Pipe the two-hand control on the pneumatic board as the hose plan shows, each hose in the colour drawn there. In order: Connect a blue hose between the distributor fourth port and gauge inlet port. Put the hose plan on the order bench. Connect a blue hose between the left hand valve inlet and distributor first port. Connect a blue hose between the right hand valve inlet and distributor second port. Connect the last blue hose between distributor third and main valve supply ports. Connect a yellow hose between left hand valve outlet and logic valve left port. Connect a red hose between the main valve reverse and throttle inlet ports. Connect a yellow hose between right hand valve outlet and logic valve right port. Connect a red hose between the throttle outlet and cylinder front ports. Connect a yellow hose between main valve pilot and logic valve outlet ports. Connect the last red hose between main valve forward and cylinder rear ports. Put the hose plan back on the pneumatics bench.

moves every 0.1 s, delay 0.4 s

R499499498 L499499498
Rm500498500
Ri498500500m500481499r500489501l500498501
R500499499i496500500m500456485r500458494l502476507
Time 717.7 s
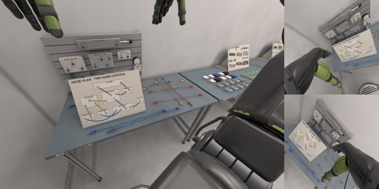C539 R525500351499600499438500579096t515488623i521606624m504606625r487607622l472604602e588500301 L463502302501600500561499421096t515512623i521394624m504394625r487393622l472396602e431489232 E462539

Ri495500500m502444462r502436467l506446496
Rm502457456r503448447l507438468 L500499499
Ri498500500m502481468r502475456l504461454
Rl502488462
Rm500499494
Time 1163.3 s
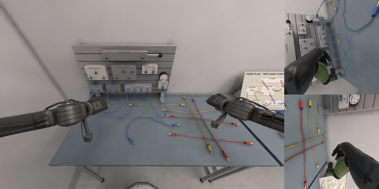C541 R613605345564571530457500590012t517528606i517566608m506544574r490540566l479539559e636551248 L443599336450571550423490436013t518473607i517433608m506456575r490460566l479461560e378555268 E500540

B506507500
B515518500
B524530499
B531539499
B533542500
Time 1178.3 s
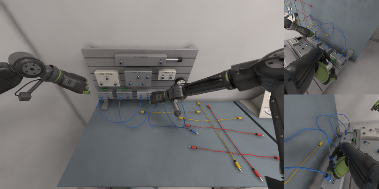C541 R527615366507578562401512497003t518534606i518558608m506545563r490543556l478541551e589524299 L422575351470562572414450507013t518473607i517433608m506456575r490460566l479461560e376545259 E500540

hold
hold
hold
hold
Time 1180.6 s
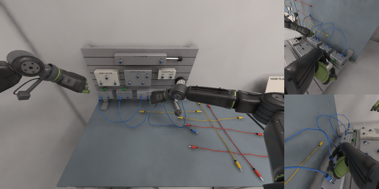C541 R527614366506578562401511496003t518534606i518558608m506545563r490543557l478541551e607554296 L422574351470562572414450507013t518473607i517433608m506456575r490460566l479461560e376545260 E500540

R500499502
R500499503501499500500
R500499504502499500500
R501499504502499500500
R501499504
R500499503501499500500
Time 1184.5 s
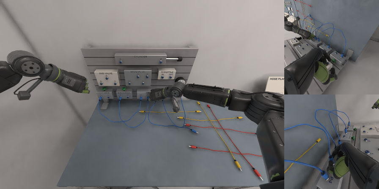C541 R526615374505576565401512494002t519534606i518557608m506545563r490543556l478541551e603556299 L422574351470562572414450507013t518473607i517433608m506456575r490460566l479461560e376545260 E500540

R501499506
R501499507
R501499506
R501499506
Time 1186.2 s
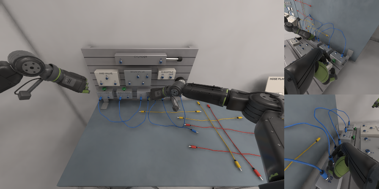C541 R526615375505576565401512494002t520533606i519557607m506545563r490543556l478541551e602556299 L422574352470562572414450507013t518473607i517433608m506456575r490460566l479461560e376545261 E500540

R501499496t498517490i503485491
Rt498512493i502488494m500500499r500500499l500501500
Rt498509495i502492496
Rt499510494i501490494
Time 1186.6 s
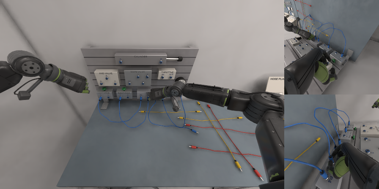C541 R526615375505576565401512494002t519534607i518557608m506545563r490543556l478541551e603556298 L422574351470562572414450507013t518473607i517433608m506456575r490460566l479461560e376545260 E500540

Rt500512493i501488493
Rt501514491i503487491
Rt501512493i503488492
R500498497t500509495i502491495
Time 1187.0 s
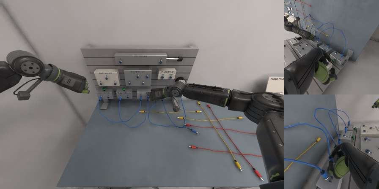C541 R526615374505576565401512494002t517534607i520557608m506545562r490543556l478542551e603556298 L422574351470562572414450507013t518473607i517433608m506456575r490460566l479461560e376545259 E500540

hold
R500499496i502490494
Rt501512494i502489493
Rt501513492i502487491
Rt502515491i503485490m500500501
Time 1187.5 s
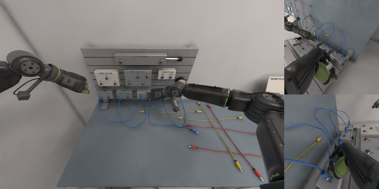C541 R526615374505576565401512494002t517534607i518557609m506545562r490543556l478542551e603556298 L422574351470562572414450507013t518473607i517433608m506456575r490460566l479461560e376545259 E500540

Rt502517490i503484489
Rt502519488i500484488
R500499497t502511494i501490494
R500498499t501501500i502497499m500500499
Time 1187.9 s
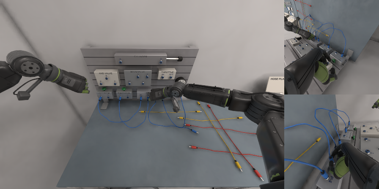C541 R527615374505576565401512494002t516534607i521557609m506545562r490543556l478542551e603556298 L422574351470562572414450507013t518473607i517433608m506456575r490460566l479461560e376545259 E500540

Rt501498500i502501500
Rt500495501i500504499
Rt500495500i501504499
hold
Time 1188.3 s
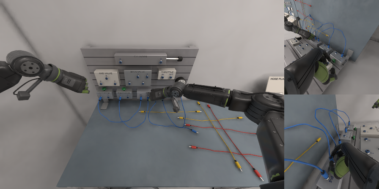C541 R527615374505576565401512494002t516534607i521557609m506545563r490543556l478542551e603556298 L422574351470562572414450507013t518473607i517433608m506456575r490460566l479461560e376545259 E500540

Rt500501499i500502500
R501500499i500502500
hold
hold
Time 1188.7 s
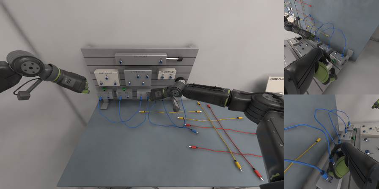C541 R526614374505576565401512494009t516529607i522560608m506545562r490543556l478542551e603556298 L422574351470562572414450507013t518473607i517433608m506456575r490460566l479461560e376545260 E500540

R501491496i500502501
R502483493t500498500i499505501m500499503r500499502l500499501
R503475490501502500500t501498500i498504500m500498507r500496503l501497503
R506473486501504500500i498502499m500499508r500498506l501498506
R512478478502508500500i497500499m500499507r500499504l500499504
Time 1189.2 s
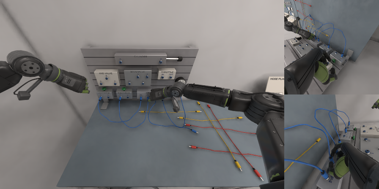C541 R526615374505576565401512494008t516531606i522562608m506545562r490543556l478542551e603556298 L422574351470562572414450507013t518473607i517433608m506456575r490460566l479461560e376545260 E500540

R517487472502513500500m500500505r500500503l500500502
R519492469502515501500t500499500i498500500m500500504r500501504l500500502
R520491469503516501500i499501500e519501482
R520492469503516501500
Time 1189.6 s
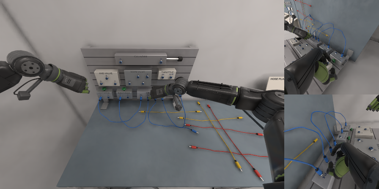C541 R528606370506575566401512496011t517529606i520566608m506543568r490540559l479540554e607552295 L422574351470562572414450507013t518473607i517433608m506456575r490460566l479461560e376545259 E500540

R519492471503516501500r500500502l500500502
R518496477502516501500
R518501483501516501500r500499501
R517504487501516500500l501499501
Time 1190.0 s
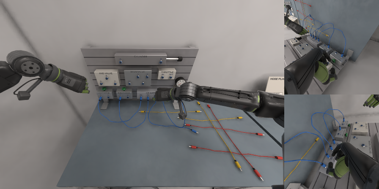C541 R536601358519573566402511517011t517528606i518566608m506543574r490541564l478540557e616551288 L422574351470562572414450507013t518473607i517433608m506456575r490460566l479461560e376545260 E500540

R517505488501516500500
R517505489501515501500
R518505489501515501500
R517505489501516500500
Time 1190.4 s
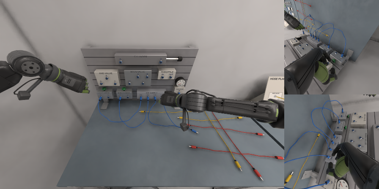C541 R544600348533571562409508540012t517528606i518567608m506544574r490541566l478540559e621553283 L422574351470562572414450507013t518473607i517433608m506456575r490460566l479461560e376545260 E500540

R516505489501516500500
R516506490501516500500e499503503
R517505490501516501500
R517505489501516501500
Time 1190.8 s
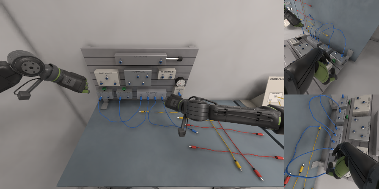C541 R552602343546571554420506560012t517528606i518567608m506544574r490540566l479539560e622556281 L422574351470562572414450507013t518473607i517433608m506456575r490460566l479461560e376545260 E500540

R518505489501516500500
R517506490501516500500
R517506490501516501500
R517505490501516501500
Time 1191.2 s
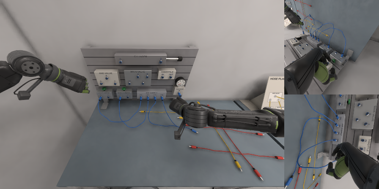C541 R559605339557570543436504577012t517528606i518567608m506544574r490540566l479539560e621558282 L422574351470562572414450507013t518473607i517433608m506456575r490460566l479461560e376545260 E500540

R518505490501516500500
R518505490501516500500e498502502
R518505491501516500500
R517505491501516500500
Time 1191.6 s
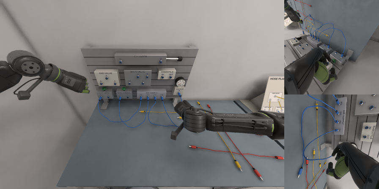C541 R567607334564571529456502590012t517528606i518567608m506544574r490540566l479539560e620560282 L422574351470562572414450507013t518473607i517433608m506456575r490460566l479461560e376545260 E500540

R516507492501515500500
R513510496500515500500
R511514499500516499500
R509515501500516498500e488508512
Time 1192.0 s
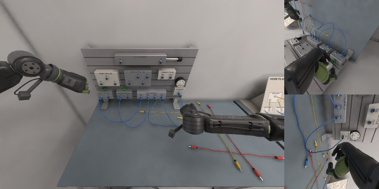C541 R574610330569571516476501597012t517528606i518567608m506544574r490540566l479539560e620562282 L422574351470562572414450507013t518473607i517433608m506456575r490460566l479461560e376545260 E500540

R509515502499516498500e487497515
R509515502499515498500e486488517
R509514501500515498500e484487517
R509515501500516498500e485493515
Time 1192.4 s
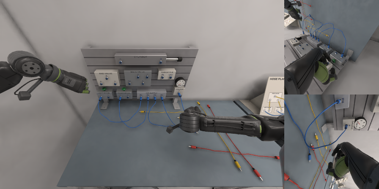C541 R581615327571571499502500600012t517528606i518567608m506544574r490540566l479539560e618566284 L422574351470562572414450507013t518473607i517433608m506456575r490460566l479461560e376545260 E500540

R510514502500516498500e485497513
R510515501499516498500e487500511
R510515501500515498500e488502509
R509519501500514499500e488505508
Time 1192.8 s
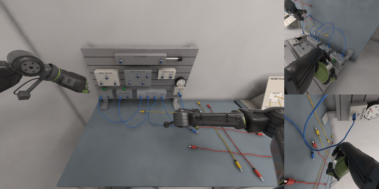C541 R584621327571568481525500597012t517528606i518567608m506544574r490540566l479539560e613563290 L422574351470562572414450507013t518473607i517433608m506456575r490460566l479461560e376545260 E500540

R507522501500512499500e487504509
R505527500499507499500e485504510
R502530500500502500500e486507509
R501525500
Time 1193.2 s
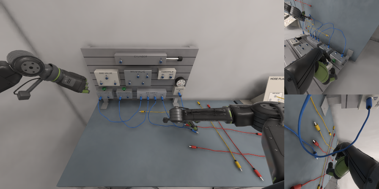C541 R588628328566566465547500588012t517528606i518567608m506544574r490540566l479539560e607563295 L422574351470562572414450507013t518473607i517433608m506456575r490460566l479461560e376545260 E500540

R501518499
R501508499
hold
hold
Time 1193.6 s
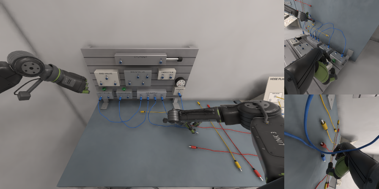C541 R590640328563565457557500582012t517528606i518567608m506544574r490540566l479539560e601565299 L422574351470562572414450507013t518473607i517433608m506456575r490460566l479461560e376545260 E500540

hold
R500500499
R500501500
R500502500
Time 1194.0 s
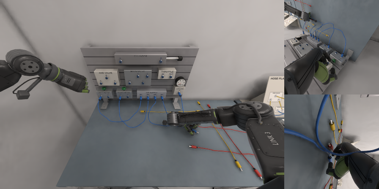C541 R590644328563565457557499582012t517528606i518567608m506544574r490540566l479539560e600567299 L422573351470562572414450507013t518473607i517433608m506456575r490460566l479461560e376545260 E500540

R500502499499500501500
R501502499
R501502499500500500500
R501503499
R501503499
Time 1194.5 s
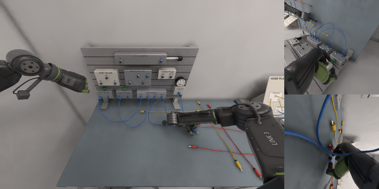C541 R590645328562565457557500582012t517528606i518567608m506544574r490540566l479539560e600567299 L422573351470562572414450507013t518473607i517433608m506456575r490460566l479461560e376545260 E500540

R501499499
hold
hold
hold
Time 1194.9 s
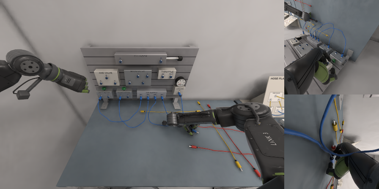C541 R590646328562565457557500582012t517528606i518566608m506544574r490540566l479539560e600568299 L422573351470562572414450507013t518473607i517433608m506456575r490460566l479461560e376545260 E500540

Ri499500500
hold
Rt501501500i500499500
Rt501505500i501495500
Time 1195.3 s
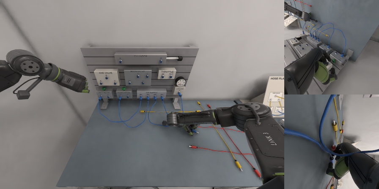C541 R590646328562565457557500582012t517528606i518567608m506544574r490540566l479539560e600568299 L422573351470562572414450507013t518473607i517433608m506456575r490460566l479461560e376545260 E500540

hold
Rt500504500i500495500
Ri500495500
Ri501495500
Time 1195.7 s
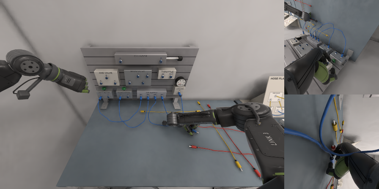C541 R590646328562565457557500582012t517528606i517566608m506544574r490540566l479539560e600568299 L422573351470562572414450507013t518473607i517433608m506456575r490460566l479461560e376545260 E500540

Rt500496500i501495500
R500501499t500499500i500499499
Rt500503499i500496498m500500499r500500499l500500499
R500500498t501508497i501494496m500500497r500500497l500500497
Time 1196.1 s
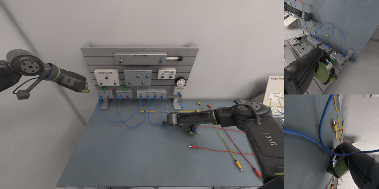C541 R590646328562565457557500582004t517533606i518561608m506544574r490540566l479539560e600568299 L422573351470562572414450507013t518473607i517433608m506456575r490460566l479461560e376545260 E500540

Rt501508496i501492496
R501500499t501508497m500500497r500500497l501500497
Rt500505499i501495498m500500497r500500497l501501497
Rt500503499i500496499m500500497
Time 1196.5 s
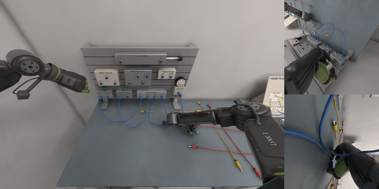C541 R590646328562565457557500582004t517532606i518558608m506544573r490540566l479539559e600568299 L422573351470562572414450507013t518473607i517433608m506456575r490460566l479461560e376545260 E500540

Rt501504498i501495498m500500497r500500497l500500498
R501499499t501505498i501494498m500500497r500500497l500500498
R501497499t501507497i502492496m500500497
R501494499m500500497r500501498l500501498
